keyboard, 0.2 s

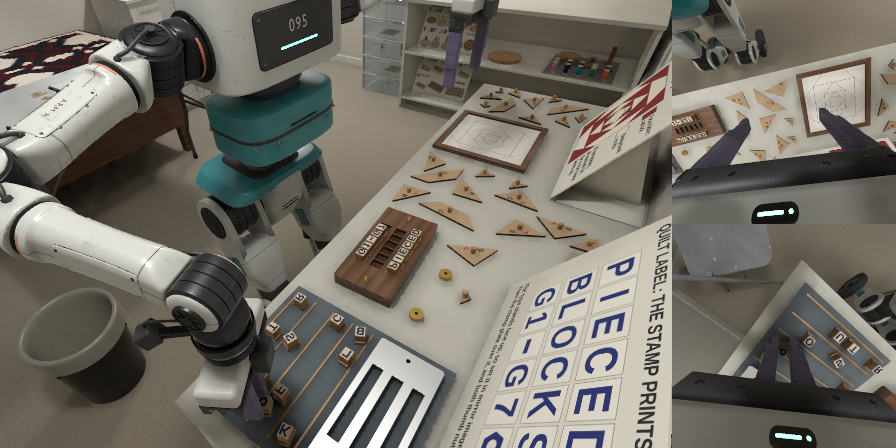R -138 558 233, 1 100 0, 8 0 100, 18. L 286 350 904, 0 100 0, 63 0 77, 128. Base. Camera 1387, -3 67 74, 100 4 0

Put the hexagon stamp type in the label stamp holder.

R> r23 w1 q1 x8
